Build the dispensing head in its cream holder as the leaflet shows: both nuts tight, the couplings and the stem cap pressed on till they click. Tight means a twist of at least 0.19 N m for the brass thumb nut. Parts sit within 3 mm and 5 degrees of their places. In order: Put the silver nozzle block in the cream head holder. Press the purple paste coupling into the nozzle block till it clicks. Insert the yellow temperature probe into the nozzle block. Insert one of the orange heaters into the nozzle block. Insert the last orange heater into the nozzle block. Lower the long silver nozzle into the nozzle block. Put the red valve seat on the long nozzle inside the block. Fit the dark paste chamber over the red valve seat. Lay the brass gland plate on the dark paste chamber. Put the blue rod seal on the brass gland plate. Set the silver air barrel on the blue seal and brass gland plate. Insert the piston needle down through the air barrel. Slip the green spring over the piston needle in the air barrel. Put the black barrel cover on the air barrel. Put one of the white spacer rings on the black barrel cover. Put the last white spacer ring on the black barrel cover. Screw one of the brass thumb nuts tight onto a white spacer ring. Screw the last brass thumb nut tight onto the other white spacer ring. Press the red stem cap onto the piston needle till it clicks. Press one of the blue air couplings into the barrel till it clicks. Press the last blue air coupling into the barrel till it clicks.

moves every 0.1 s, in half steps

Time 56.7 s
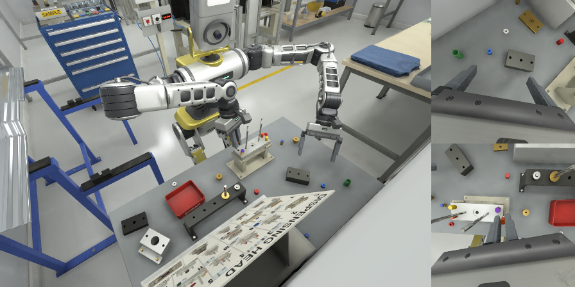C547 R514638379519597483435500424010e440568353 L589658376482582445405500531109e612602476

R518534530
R506518513
R501504502
hold
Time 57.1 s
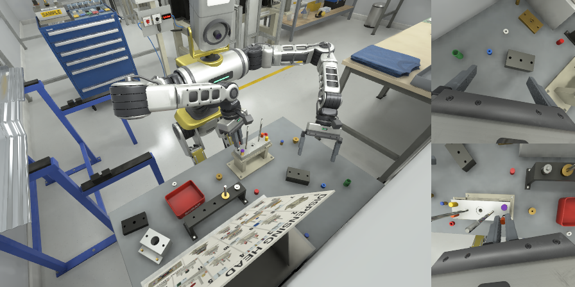C547 R515642382520597483435500424010e446567353 L589658376482582445405500531109e612602476

hold
R502504499
R502512499
R500518500
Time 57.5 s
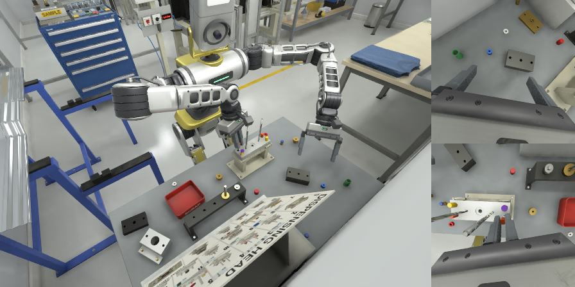C547 R515644381520597483435500424010e447568352 L589658376482582445405500531109e612602476

R498522501
R498524501
R500524500
hold
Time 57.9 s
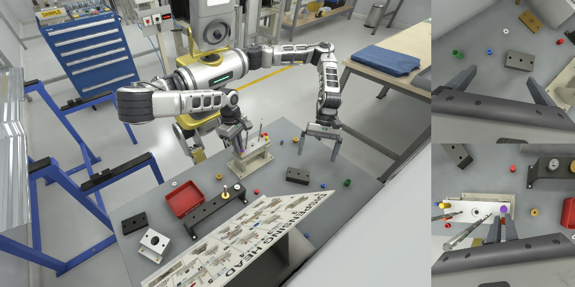C547 R515648381520597483435500424010e449570351 L589658376482582445405500531109e612602476

R500504500
R500500500
hold
R500500500500500500512
hold
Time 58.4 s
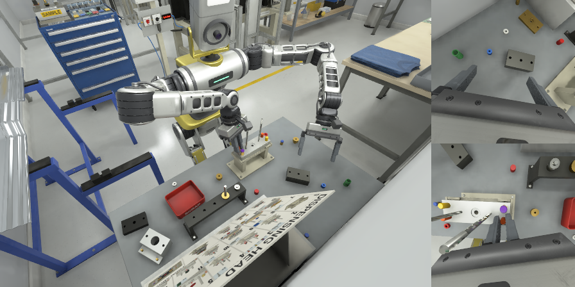C547 R515649381520597483435500424023e449570351 L589658376482582445405500531109e612602476

hold
hold
R500496500
R500480500
R498458494
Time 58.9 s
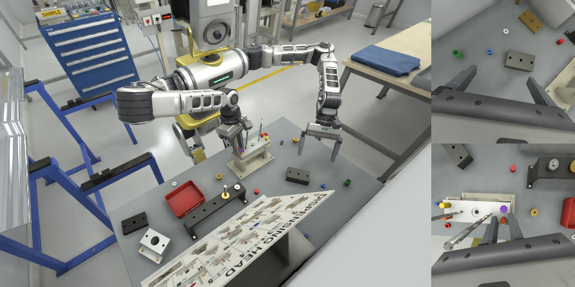C547 R515647381520597483435500424022e448570352 L589658376482582445405500531109e612602476

R489438478494504495500
R478432457488510489522
R466450431482514483500e407500513
R459478412479516479500e401522511
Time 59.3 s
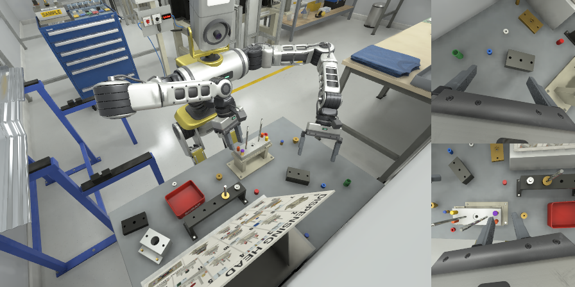C547 R511634373526593474430500428045e434568354 L589658376482582445405500531109e612602476

R467504403476518478500e417538503
R480522404474520479500e444542497
R503542409473518481500
R520556418476516483500
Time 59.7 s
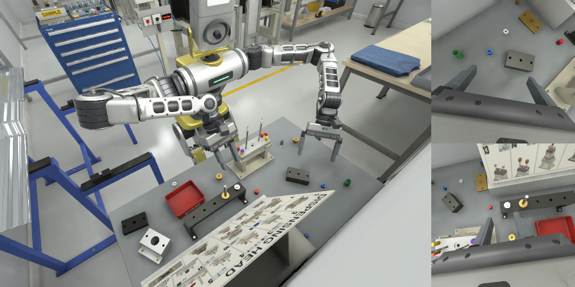C547 R507638352535582455421500438044e422576353 L589658376482582445405500531109e612602476

R526552437481512487500
R521540460487508492500
R513522481492504494500
hold
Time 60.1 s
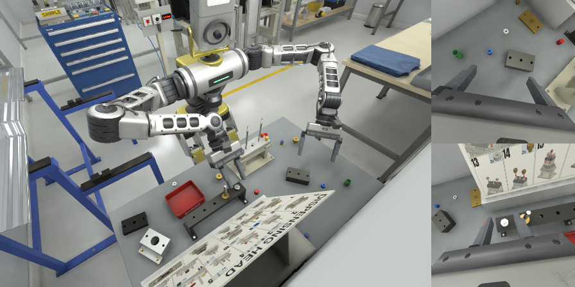C547 R511646343537575445418500443044e427582349 L589658376482582445405500531109e612602476

hold
hold
R503518501
R503534501e515510493
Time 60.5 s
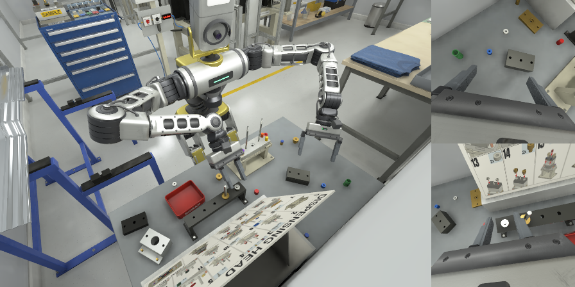C547 R512648343538574444417500444044e427583349 L589658376482582445405500531109e612602476

R502538499
R500532500
R500518500
R500506500
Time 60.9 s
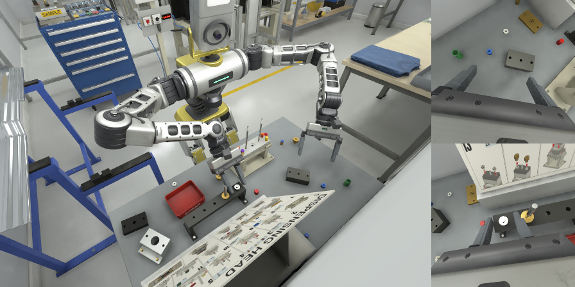C547 R512654343538574445417500444044e430585347 L589658376482582445405500531109e612602476

hold
hold
R500500500500500500460
R500500500500500500460
R500500500500500500464
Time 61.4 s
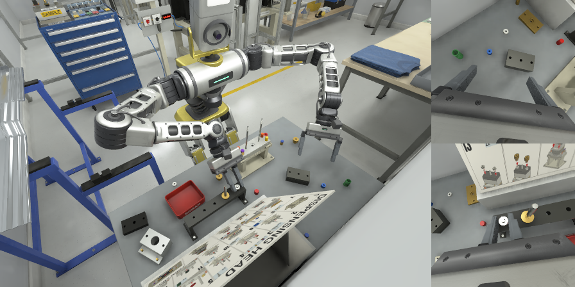C547 R512655343538574444417500444022e430586347 L589658376482582445405500531109e612602476

hold
R500492500
R500474500
R500458500
